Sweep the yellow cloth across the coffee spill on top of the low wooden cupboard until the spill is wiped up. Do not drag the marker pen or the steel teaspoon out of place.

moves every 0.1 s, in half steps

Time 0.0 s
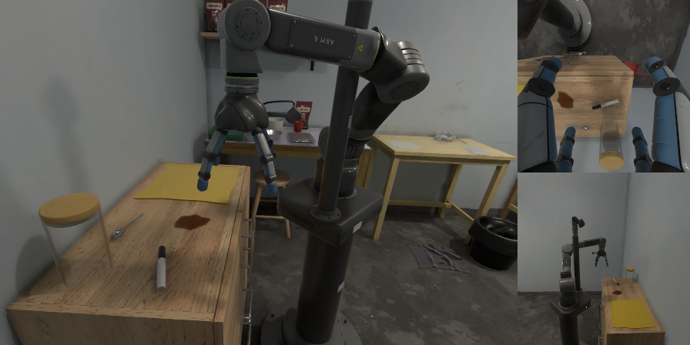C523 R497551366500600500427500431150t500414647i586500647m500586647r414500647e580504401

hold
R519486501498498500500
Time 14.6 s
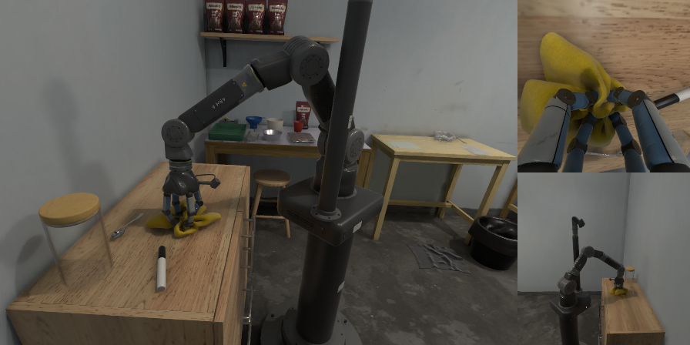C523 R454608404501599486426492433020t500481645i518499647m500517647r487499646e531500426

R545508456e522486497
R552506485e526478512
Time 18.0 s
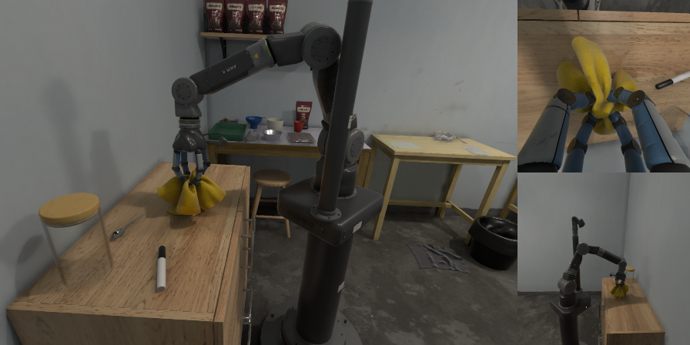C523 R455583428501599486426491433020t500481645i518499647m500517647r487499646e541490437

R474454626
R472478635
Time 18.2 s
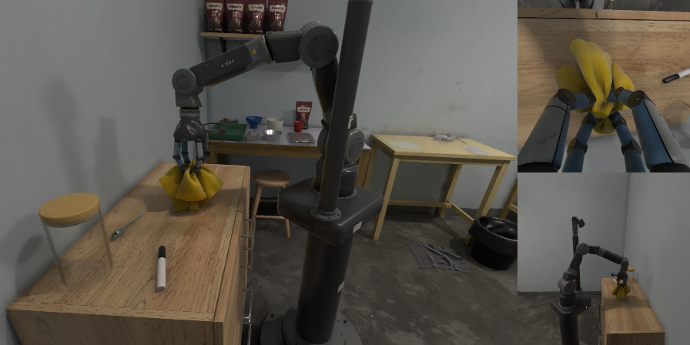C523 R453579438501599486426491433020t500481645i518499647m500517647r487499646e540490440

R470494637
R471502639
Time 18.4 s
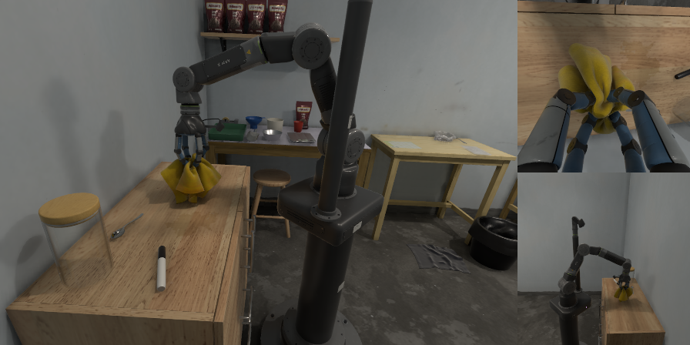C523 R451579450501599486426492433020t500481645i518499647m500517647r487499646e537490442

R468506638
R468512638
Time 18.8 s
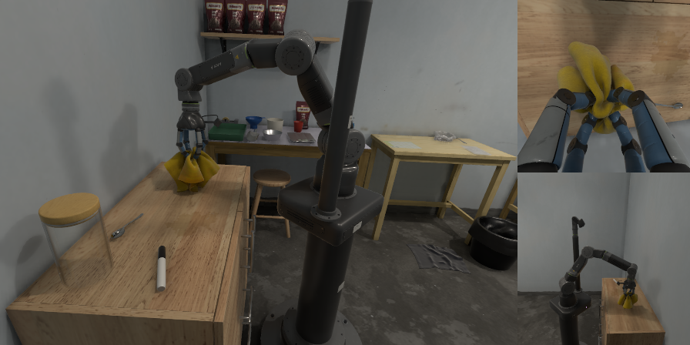C523 R446581472502599486426492433020t500481645i518499647m500517647r487499646e528495447

R479564598
R483580580
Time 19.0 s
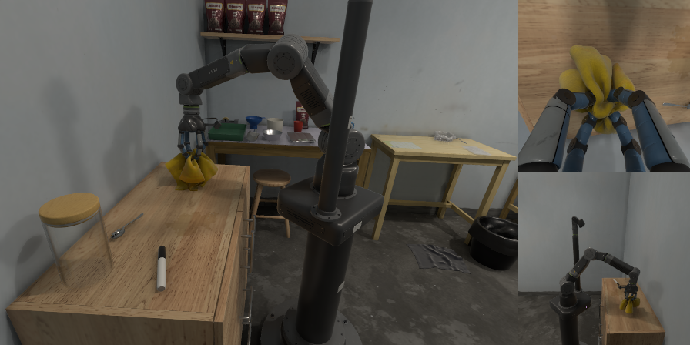C523 R444587480502599486426492433020t500481645i518499647m500517647r487499646e523498450

R488594559
R492600543
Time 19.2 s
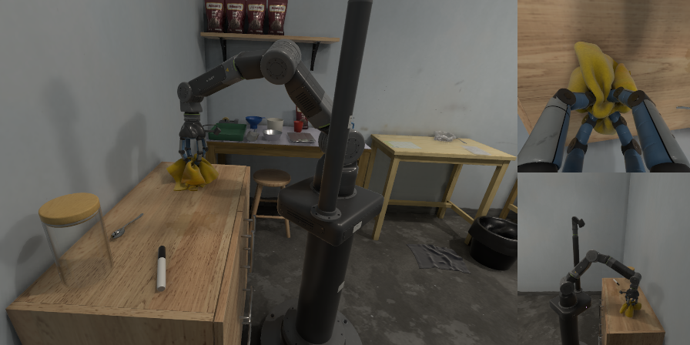C523 R443594485502599486426492433020t500481645i518499647m500517647r487499646e519501452

R495592528
R497574521
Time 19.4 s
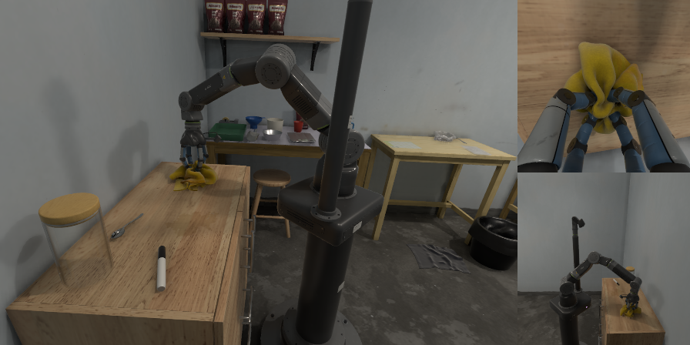C523 R443602487502599486426492433020t500481645i518499647m500517647r487499646e515504453

R497546511
hold
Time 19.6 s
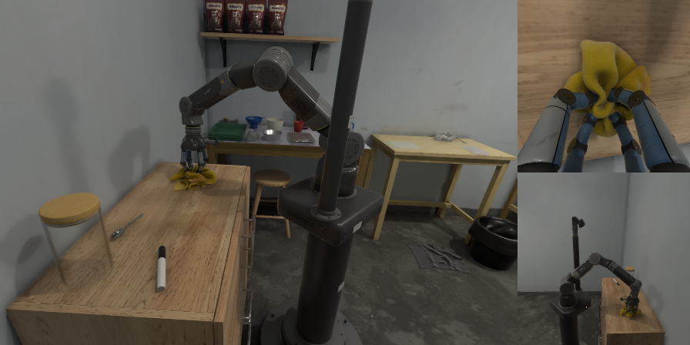C523 R443606488501599486426492433020t500482645i518499647m500517647r487499646e513506453

hold
hold
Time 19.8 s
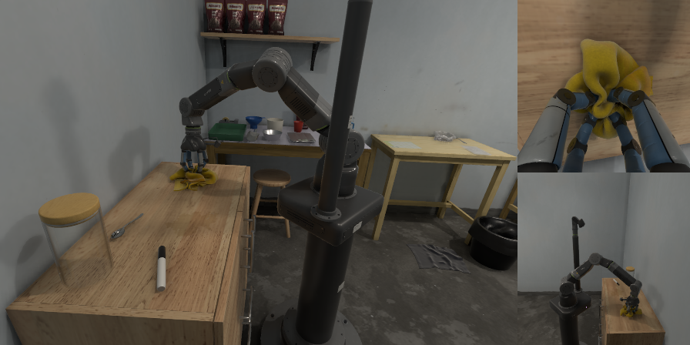C523 R442606488501599486426491433020t500482645i518499647m500517647r487499646e513507454

hold
hold
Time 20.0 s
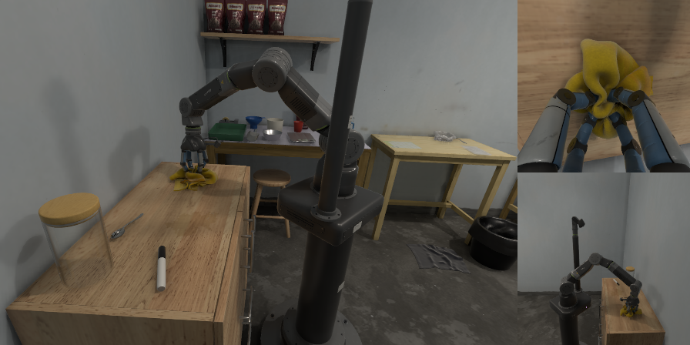C523 R442606488501599486426491433020t500482645i518499647m500517647r487499646e513507454

Rt500514493i472501484m500473484r526501484
R501500498t500486506i504501502m500504502r493501503
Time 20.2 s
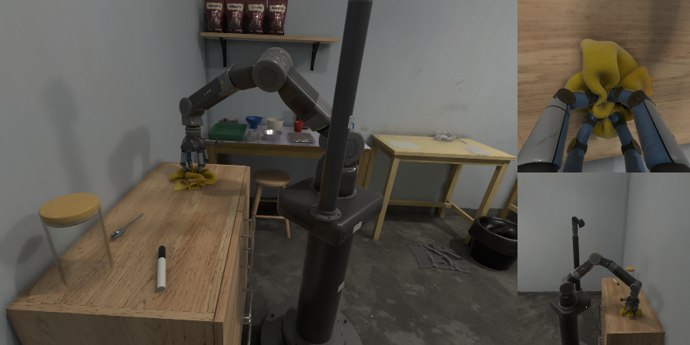C523 R442606488501599486426491433021t500481646i518498647m500518647r486499647e513507454

R501498498t500454507i549501505m500549505r448501506
R501496498t500443503i560502501m500559502r437501502
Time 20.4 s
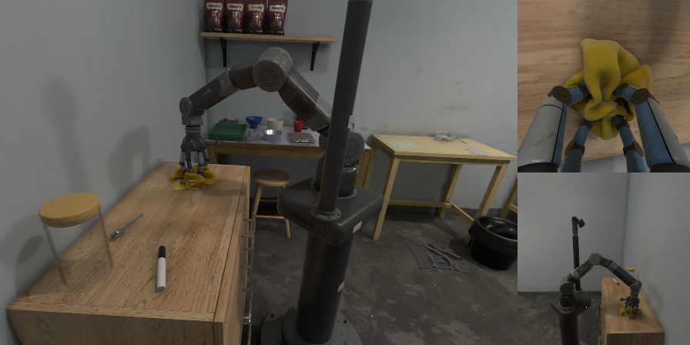C523 R442606488501599486426491433073t500452653i540499653m499541653r460500653e513507453

R501492498t500448494i567502492m501566492r439501495
R500486500t500460487i551501484r465500492
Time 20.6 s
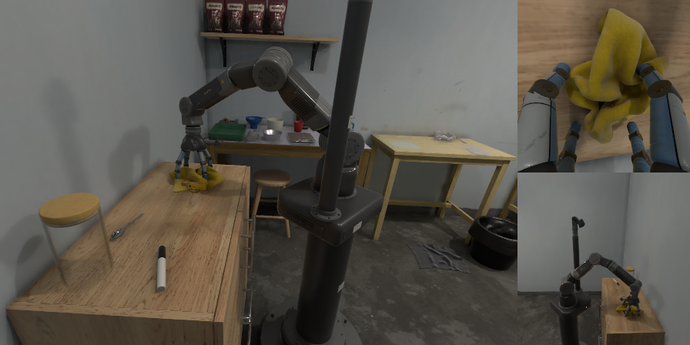C523 R443605488501599486426492433147t500419648i582500648m500581649r422500650e513507453

R500476500t500481493i532501486m500515495r485500495
R500466500t500497499i502500499m500499500r496500498
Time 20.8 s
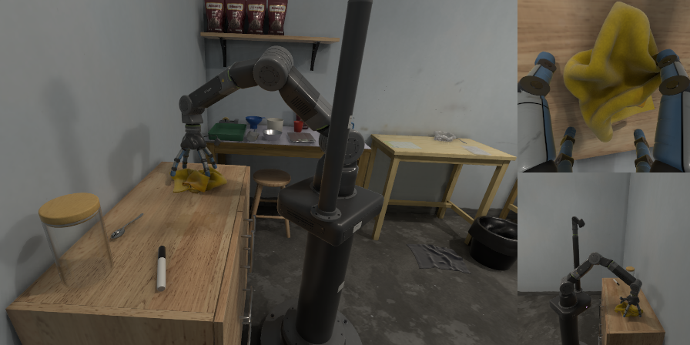C523 R443603488501599486426492433150t500406643i601500639m500590645r414500647e514506453

R500448500t500506503i489500505
R500432500t500506503i487500507
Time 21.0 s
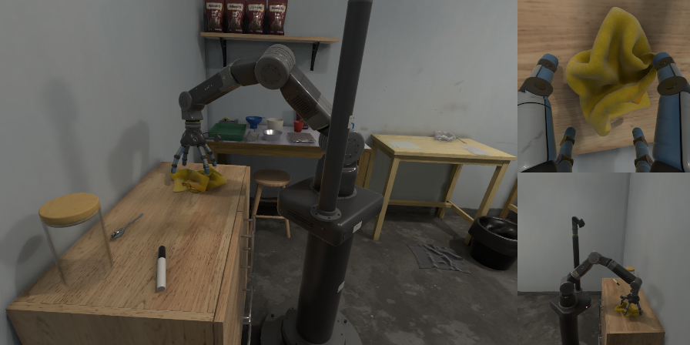C523 R443599488501599486426492433150t500410645i591500644m500587646r414500647e515505453

R500414500t500505502i492500504
R500404500t500503501
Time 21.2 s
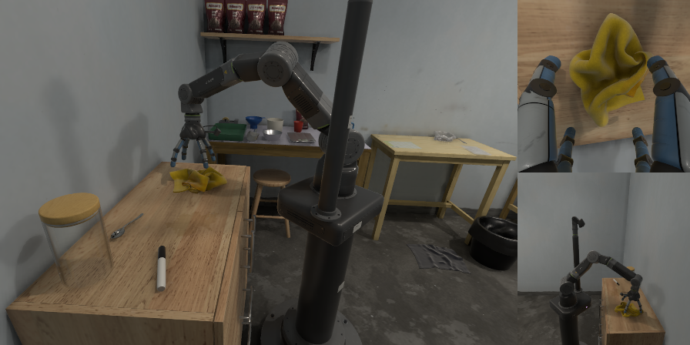C523 R443592488501599486426491433150t500413647i587500646m500586646r414500646e517503453

R500404500
R500414500
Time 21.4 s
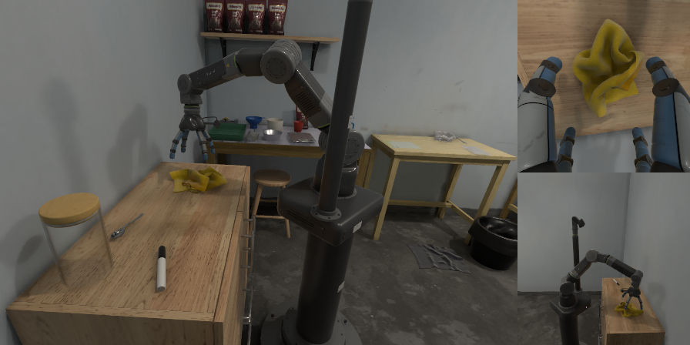C523 R443584488501599486426491433150t500414647i586500647m500586646r414500646e519501453

R500434500
R500454500
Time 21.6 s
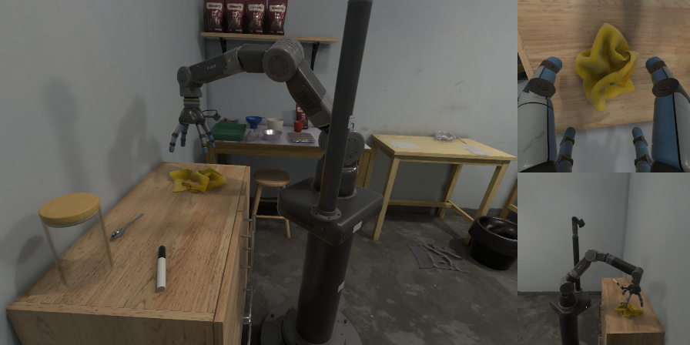C523 R443579488501599486426492433150t500414647i586500647m500586646r414500646e521500453

R500474500
hold
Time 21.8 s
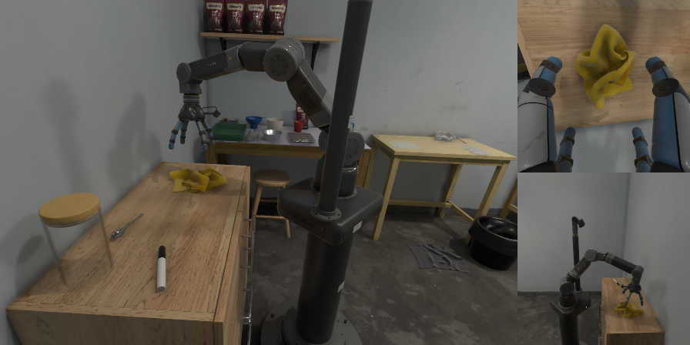C523 R443576488501599486426492433150t500414647i586500647m500586646r414500646e521499454

hold
hold
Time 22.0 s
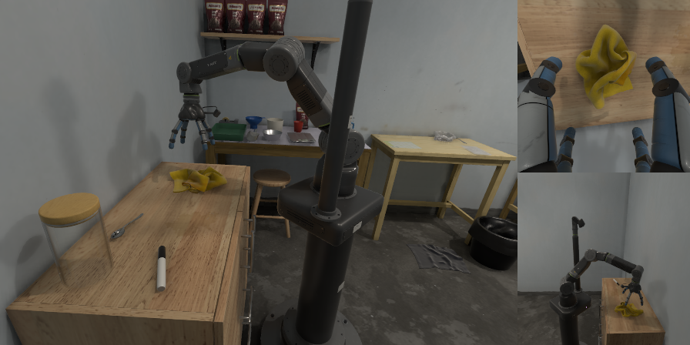C523 R443576488501599486426492433150t500414647i586500647m500586646r414500646e521499454

hold
hold
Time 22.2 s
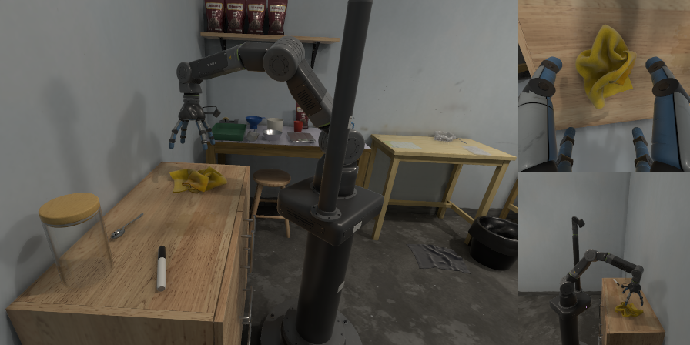C523 R443576488501599486426492433150t500414647i586500647m500586646r414500646e521499454

hold
hold
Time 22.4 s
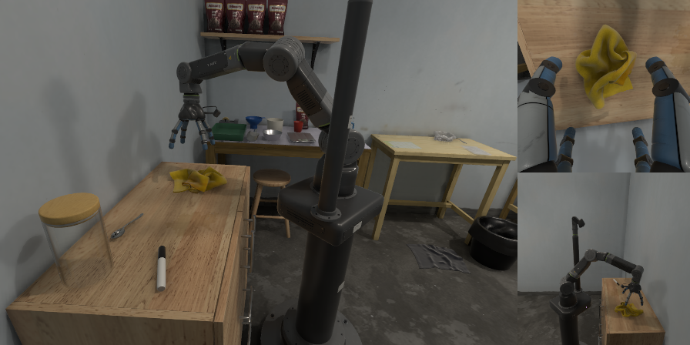C523 R443576488501599486426492433150t500414647i586500647m500586646r414500646e521499454

hold
hold
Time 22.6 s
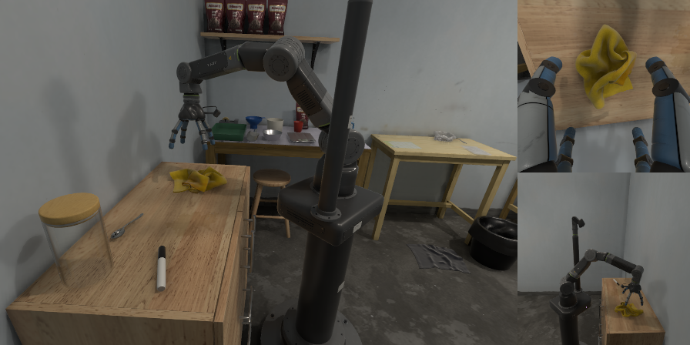C523 R443576488501599486426492433150t500414647i586500647m500586646r414500646e521499454

hold
hold
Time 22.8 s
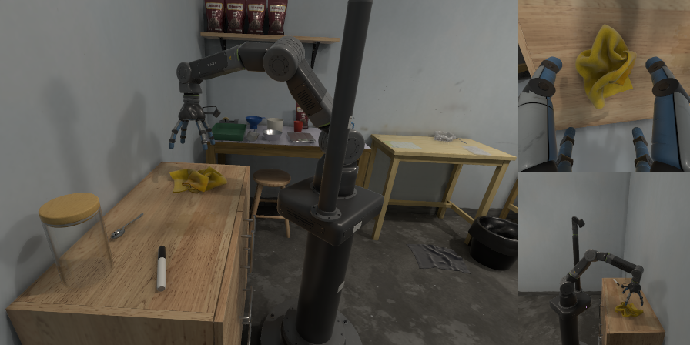C523 R443576488501599486426492433150t500414647i586500647m500586646r414500646e521499454

hold
hold
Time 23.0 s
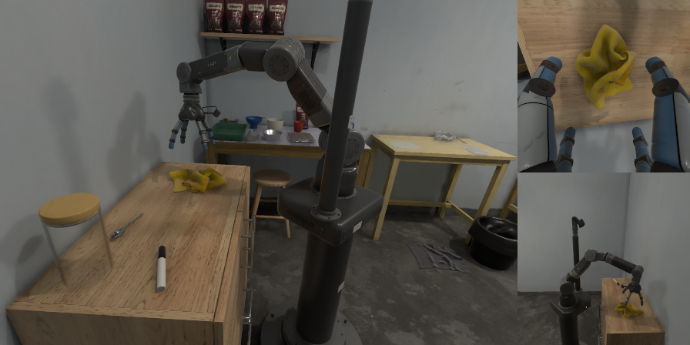C523 R443576488501599486426492433150t500414647i586500647m500586646r414500646e521499454

hold
hold
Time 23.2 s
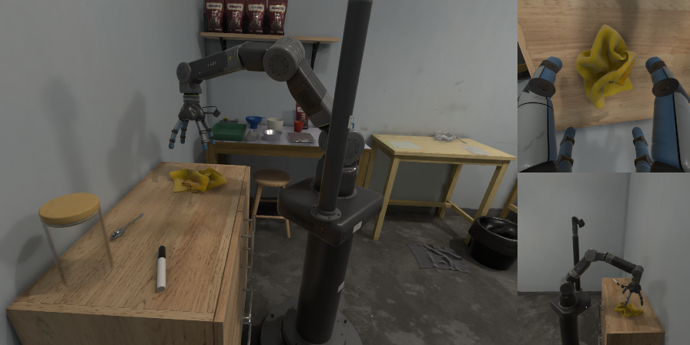C523 R443576488501599486426492433150t500414647i586500647m500586646r414500646e521499454

done
